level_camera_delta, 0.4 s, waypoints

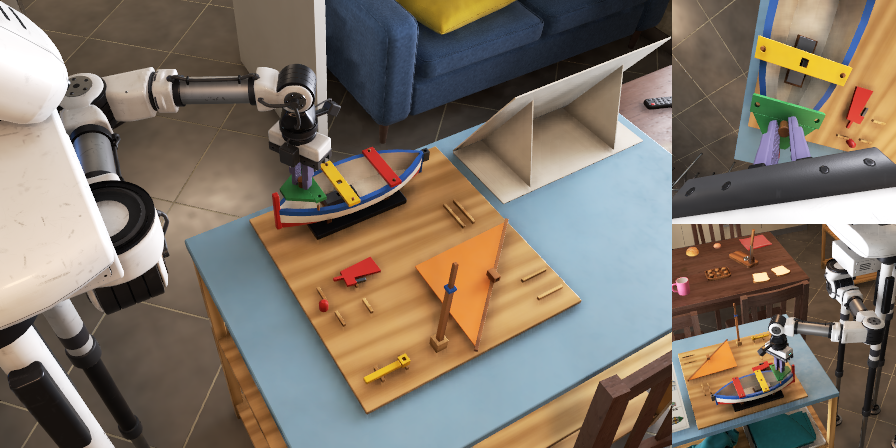R -73 926 917, 0 100 1, 85 1 -53, 14. Base. Camera 1073, 0 76 66, 100 1 0

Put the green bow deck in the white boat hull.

R499502499500500500493 B500500500
